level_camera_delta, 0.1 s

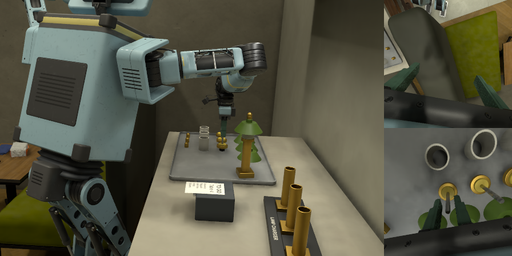R 152 478 1588, 0 100 0, 5 0 100, 25. L -375 170 1794, 0 100 0, -84 0 54, 110. Base. Camera 1382, 1 28 96, 100 -4 0

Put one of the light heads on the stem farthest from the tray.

R500506500500500500495 L500500500
